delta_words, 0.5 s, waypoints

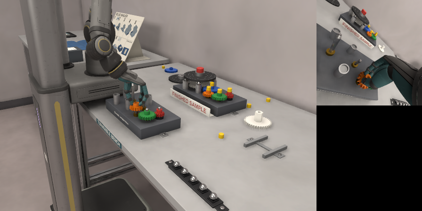R -74 370 886, 1 100 -3, 99 -1 17, 9, tips 13 27 104, 18 47 105, 3 52 105. Base. Camera 457, 0 40 92, 100 0 0

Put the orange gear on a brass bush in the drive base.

R right 1 down 11 away 1 close 9t500512496i499497499m501491496 B500500500
